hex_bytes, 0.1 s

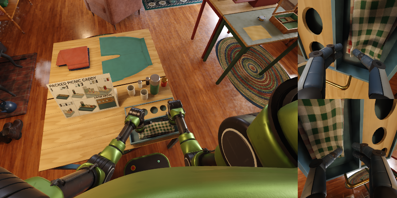R 152 979 338, -7 95 30, -22 -30 93, 25, tips 0 -22 146, 12 20 147, -12 20 147. L -70 981 288, -7 95 30, 22 30 -93, 25, tips 0 22 146, 12 -20 147, -12 -20 147. Base. Camera 1814, 0 89 46, 100 0 0

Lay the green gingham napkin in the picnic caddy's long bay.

7FD84476F825802801CCC8008008008008008008008008007FB7BB76B7D87FE803CC2800800800800800800800800800800800800
